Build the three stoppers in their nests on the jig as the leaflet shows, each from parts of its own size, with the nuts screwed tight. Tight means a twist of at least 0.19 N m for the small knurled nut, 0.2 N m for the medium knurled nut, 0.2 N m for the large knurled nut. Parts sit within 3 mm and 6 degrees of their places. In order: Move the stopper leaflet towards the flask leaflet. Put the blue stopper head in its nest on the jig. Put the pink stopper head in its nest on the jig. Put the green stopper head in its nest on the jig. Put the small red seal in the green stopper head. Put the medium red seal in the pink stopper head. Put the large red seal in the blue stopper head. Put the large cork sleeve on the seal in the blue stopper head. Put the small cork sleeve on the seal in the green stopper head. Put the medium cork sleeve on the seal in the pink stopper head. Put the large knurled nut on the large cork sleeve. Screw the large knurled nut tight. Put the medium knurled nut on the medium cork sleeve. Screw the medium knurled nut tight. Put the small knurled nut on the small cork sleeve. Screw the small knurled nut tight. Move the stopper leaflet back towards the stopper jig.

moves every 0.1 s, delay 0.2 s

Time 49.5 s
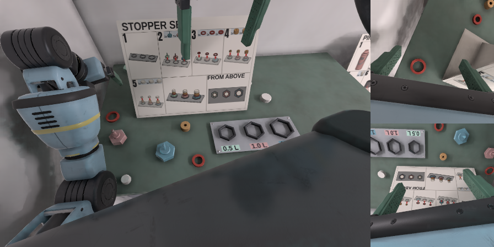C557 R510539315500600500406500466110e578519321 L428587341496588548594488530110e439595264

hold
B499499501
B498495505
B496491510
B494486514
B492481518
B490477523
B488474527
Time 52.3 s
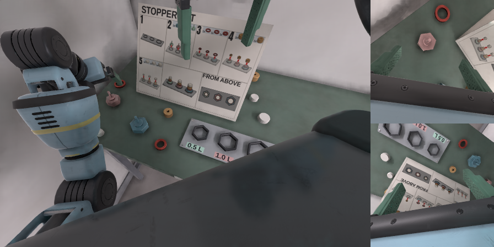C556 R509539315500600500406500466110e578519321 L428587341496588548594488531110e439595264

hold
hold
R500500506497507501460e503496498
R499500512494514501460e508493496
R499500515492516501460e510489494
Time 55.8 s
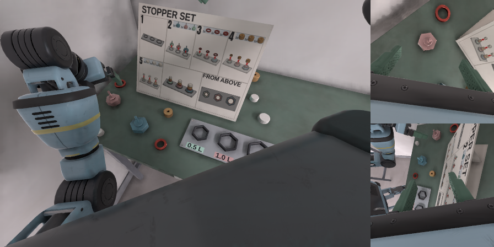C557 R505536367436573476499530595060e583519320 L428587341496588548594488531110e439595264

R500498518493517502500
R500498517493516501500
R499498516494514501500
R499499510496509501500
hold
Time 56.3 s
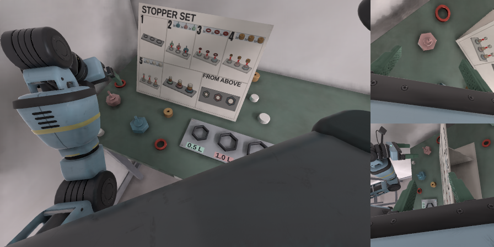C557 R505536377428568487527544586060e582519320 L428587341496588548594488531110e439595264

hold
hold
R502507501
R503515501
R504522501499500501500
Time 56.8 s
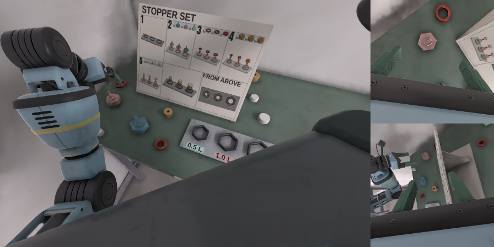C557 R504535379427567491533547582060e582519320 L428587341496588548594488531110e439595264

R502526501498500501476
R497527501
R492525500
R490519499
R490512499
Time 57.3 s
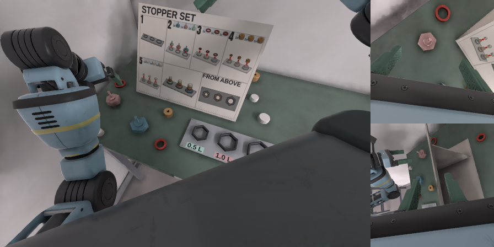C557 R505547380426567490533549581039e584525321 L428587341496588548594488531110e439595264

R494506499
hold
hold
R500499500500499500464
hold
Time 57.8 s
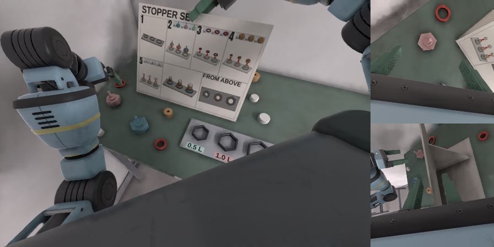C557 R501553380426567490533549581036e584528321 L428587341496588548594488531110e439595264

hold
hold
hold
hold
hold
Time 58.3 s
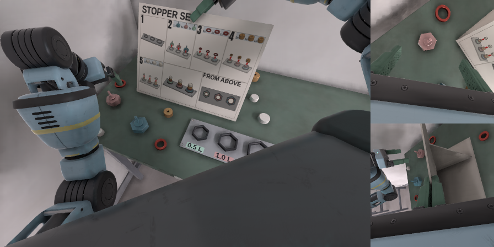C557 R501553380426567489532549581003e583528322 L428587341496588548594488531110e439595264

hold
R500490500
R501478499
R506467497
R513467495
R525477493e519489490
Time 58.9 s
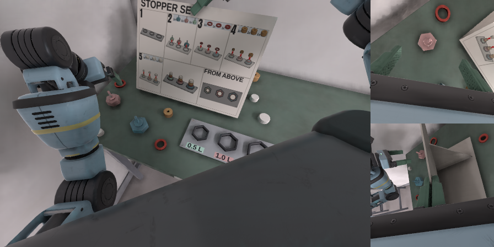C557 R502547379427567489532548582003e582526321 L428587341496588548594488531110e439595263

R535490490
R539497488499499501500
R539497487
R540496488
R541496488500499500500
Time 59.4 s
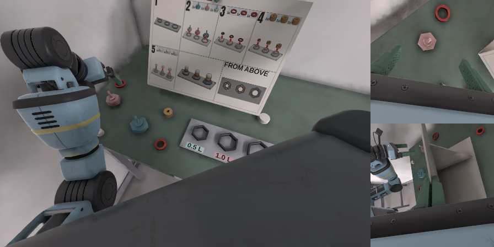C557 R518539374426566488531549582003e593522316 L428587341496588548594488530110e439595263

R541498488
R541499488499499500500
R540500488
R540500488500499501500
R539500489500499501500
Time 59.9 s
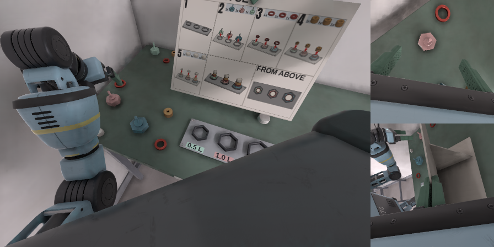C557 R540538368427567487530549582003e608525308 L428587341496588548594488530110e439595263

R536499490499499500500
R528499492e511500489
R520499495
R511500497
hold
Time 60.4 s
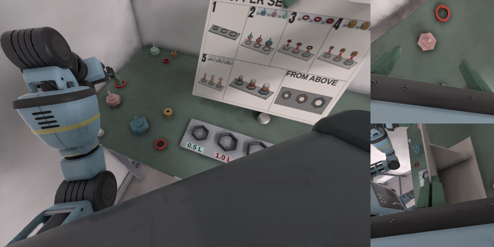C557 R559538362427567486529549583003e618528300 L428587341496588548594488530110e439595264

hold
hold
hold
hold
R500499500 B499497497
B496492492
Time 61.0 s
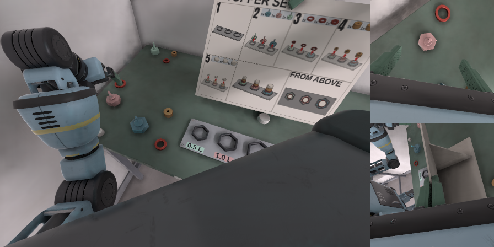C557 R561538362427567486529549583003e619528299 L428587341496588548594488531110e439595263

B494485487
B491479483
B489474479
B487471475
B486468472
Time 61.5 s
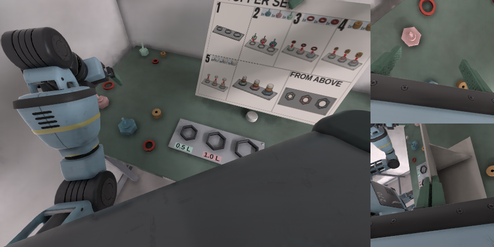C557 R561538362427567486529549582003e617528300 L428587341496588548594488530110e437595263

B485466471
B484466471
B485467472
B486468473
B487471475
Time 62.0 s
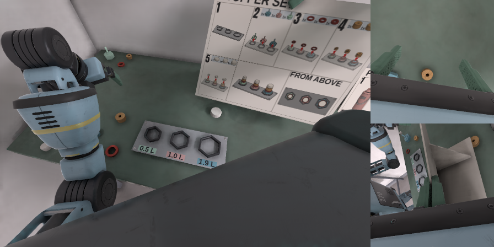C557 R561539362427567486529549582003e615528300 L428587341496588548594488531110e436595263

B489475478
B491480483
B494486488
B496492493
hold
